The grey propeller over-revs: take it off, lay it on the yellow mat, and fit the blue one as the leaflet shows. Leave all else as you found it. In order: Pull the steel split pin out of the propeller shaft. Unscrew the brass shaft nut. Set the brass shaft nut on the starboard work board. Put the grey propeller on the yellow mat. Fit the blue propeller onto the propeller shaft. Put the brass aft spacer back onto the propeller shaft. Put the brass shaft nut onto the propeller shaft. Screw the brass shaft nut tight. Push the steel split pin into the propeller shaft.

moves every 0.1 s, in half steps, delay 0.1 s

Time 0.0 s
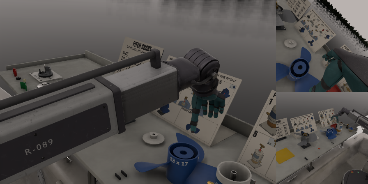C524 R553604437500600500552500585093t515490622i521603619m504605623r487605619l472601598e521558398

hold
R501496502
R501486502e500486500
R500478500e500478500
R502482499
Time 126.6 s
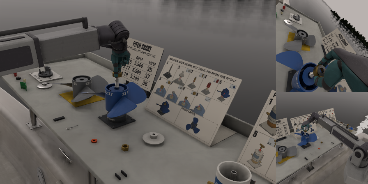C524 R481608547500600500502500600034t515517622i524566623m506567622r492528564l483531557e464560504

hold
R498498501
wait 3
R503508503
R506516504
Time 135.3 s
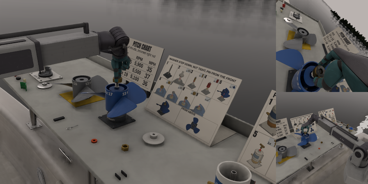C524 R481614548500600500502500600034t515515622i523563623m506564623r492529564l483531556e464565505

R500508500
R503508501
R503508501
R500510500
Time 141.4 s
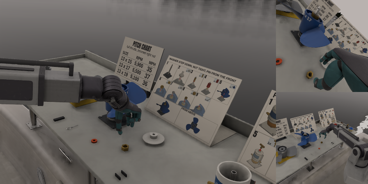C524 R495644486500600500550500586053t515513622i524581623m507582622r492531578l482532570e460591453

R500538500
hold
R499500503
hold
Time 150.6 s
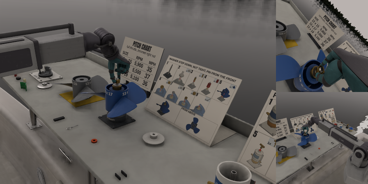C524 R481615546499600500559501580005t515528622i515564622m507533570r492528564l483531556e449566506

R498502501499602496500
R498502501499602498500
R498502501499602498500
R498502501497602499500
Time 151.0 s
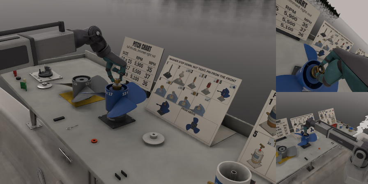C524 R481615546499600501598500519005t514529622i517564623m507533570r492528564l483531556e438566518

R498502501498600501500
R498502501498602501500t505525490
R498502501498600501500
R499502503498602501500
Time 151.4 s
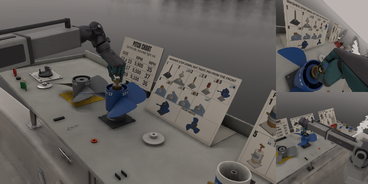C524 R482615546500600501585500447005t515529622i517564623m507533570r492528564l483531556e440566537

R499502504498594501500t504519493i502478493
R499502504497560503500t501507498i500493498r500500499
R499502504499518503500t500499500i501500500r500499500
R497504503499488503500i501500500r499500500
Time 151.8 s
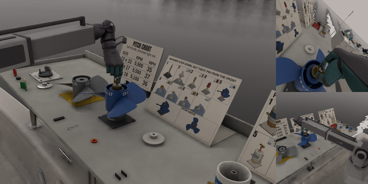C524 R482615546501600500538500408005t515529622i516565623m507533570r492528564l483531556e452567551

R496504501498466501500t500498500r500500499
R500504500500436500500t500498500i500499500r500501500
R502502499501410502500t500496500i500501500
R500500500501396502500t500494500i499504500m500500504r500500503l500499504
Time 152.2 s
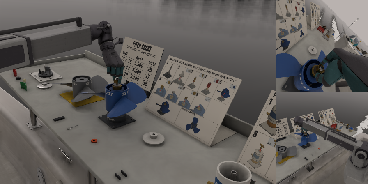C524 R481616546500600499560499420009t515527622i517569623m507533570r492528565l483531556e446567547

R500500500502394499500t500496500i499504500m500501505r500500503l499500505
R499500498502394499500i498503499m500502511r499502509l499500509
R499498498502396499500i499501500m500501506r499502507l500501505
R502498499502394499500i499499500m500501504r499501505l501500506
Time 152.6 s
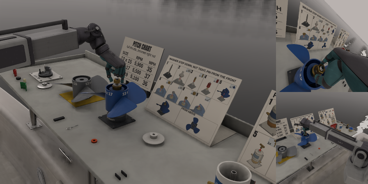C524 R481616546499600499599501485016t515522622i516573623m507533576r492529570l482531562e438567528

R502498499504394499500m500501506r500501503l500500505
R502500499504394499500r500501503
R502500499502394499500r500501502
R503498501503396501500m499501503l500501502
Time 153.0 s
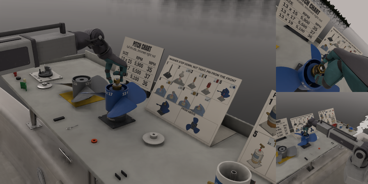C524 R481616546500600499581501559017t515522622i515573623m507535584r491531576l482531568e443567510

R503498501503394501500m499501502r500500501
R502498499503394501500
R502500499503394503500l500501501
R503500501501392504500m500501500
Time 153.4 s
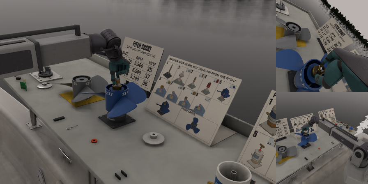C524 R481616546501600499516501599017t515522622i515572623m506536587r491531578l482531570e459567504

R503500501501400502500
R503498501501438502500
R503498501501476502500
hold
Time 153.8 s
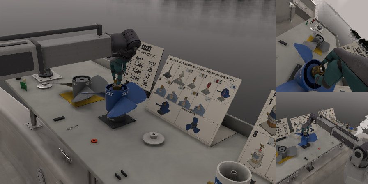C524 R481616546501600500453501588017t515522622i515572623m506536587r491531578l482532570e476567509

hold
R502500499501502502500t500501500i500496500
R502500499501510502500t500505500i501493499
R502500499498546501500t500508500i501493499
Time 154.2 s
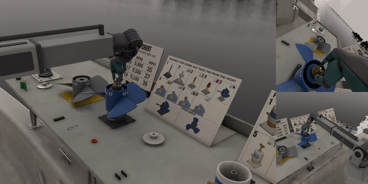C524 R481616546500600500451500587017t515522622i515572623m506537587r491531578l482532570e477567509

R500500500498586501500t500506500
R497500499499606498500i500504500
R500500500501612497500t501504499i500498500r500500499l501500500
R501500502501612497500t502514495i501486497m500498496r500499496l501500497
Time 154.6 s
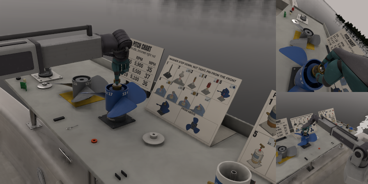C524 R481616546499600499502501600010t514527622i516568623m506537587r491531578l482532570e464567504

R501500502501610497500t503523491i503474493l502499496
R500500500499610496500t503524490i504472492m501498496r500499496
R500498500499610496500t503524491m501498496r500499496l502499496
R500498500499610498500i504472491m500498496r500499496l501499496
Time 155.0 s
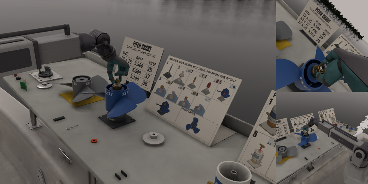C524 R481616546499600500575501566007t515530621i516568623m506535583r492530575l483531567e445567508

R498498501499612498500m500499496r500499496l501499496
R501498502497610497500i503472491m500499496r500499496l501500496
R500498500497610499500i504473492m500499496r500499496l501500497
R500500500497610499500m500499496r500499496l501500497
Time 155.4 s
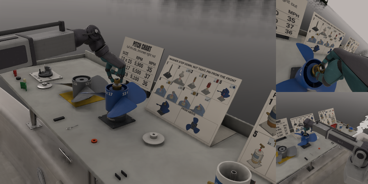C524 R481616546499600501600501491005t516530622i516567623m507533578r492529571l483530561e437567525

R501500502497610499500i502473491m500499496r500499496l500500498
R501500502498610501500
R500500500498602501500t501518493i501479494m500500498
R500498500496564501500t500506498i502493499m500500501r500501500
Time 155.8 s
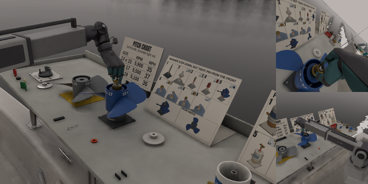C524 R481616546501600501562501421005t516530622i516567623m507532573r492528567l483530558e445567545

R500498500497514503500t499500500i502501500r500500501
R500500500499458503500i502501500m500500502
R502500499500414500500t499500500i501501500r500500501
R499500498500394500500t500499500i501501500
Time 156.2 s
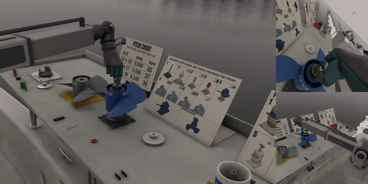C524 R481616546500600500549500413007t516528622i517569623m507532574r492528568l483530558e449567549

R499500498500390500500t500497500i501503501l500500501
R502500499502388499500t500496499i500503500
R503500501502388499500
R500498500501388497500t499497500m500501504r500501503l500500502
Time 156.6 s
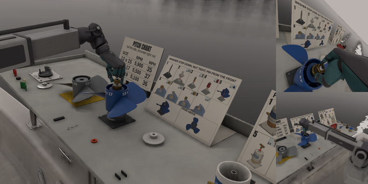C524 R481617546499600499597501474012t516526622i518572624m507532575r492528568l483530559e438568530

R500498500502390499500i498500500m500502508r499502505
R502498499502388499500i498499500m500503509r499502506l499501508
R504498499504388499500m499503507r499502506l499502510
R504498499504390501500r500501504l499501507
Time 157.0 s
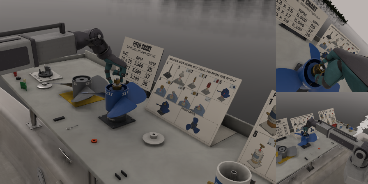C524 R481617546499600498584502553016t515523622i516573623m507534582r491530573l483530562e442567511

R504498501503390501500
R503498501503390501500m500501501r500500501l500501502
R503498501503390501500l500501502
R503498501503390503500
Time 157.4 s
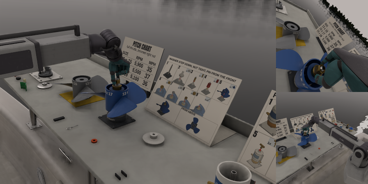C524 R481617546501600498519502598017t515522622i516572623m506536586r491531577l482531569e459567504

R504498501501398504500t500501500i500494499m500500501
R503498501501434502500t500505500i500491499
R503500501501482502500t500508500i500493499
R500500500501542502500t500501500i500501500
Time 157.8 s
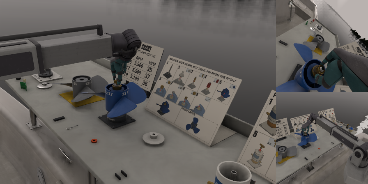C524 R481616546501600499453501588013t515524622i515567623m506536587r491531578l482532570e476567509

R500500500500586500500t500505498i501494499m500499498r500500498l501500500
R500500500500606500500t502515495i503483496m500498496r500499496l501499497
R501500502501610497500t503524491i504473492m500498496l502499496
R503500501501610497500m501498496r500499496l502499496
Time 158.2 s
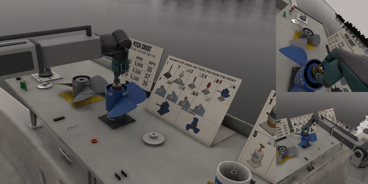C524 R481617546499600499503501600009t515527621i516567623m506535585r491531577l482532569e464567504

R502500499499610498500t503523491i503473491m501498496r500499496l502500496
R503498497499610496500t502520492m500498496r500499496l501499496
R503498497499612496500m500499496r500499496l501499496
R504498499499610496500i498474491m500499496r500499496l500499496
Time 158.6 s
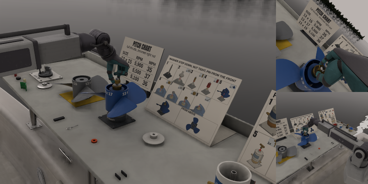C524 R480617546498600500575501567002t515532620i522565623m507533580r491530573l484531563e445567508

R503498497497610497500t504518493i497473490m500499496r500499496
R503498497497610499500t505519493m500499496r500499496
R503498495497610499500m500499496r500499496l500501499
R500498494497610499500
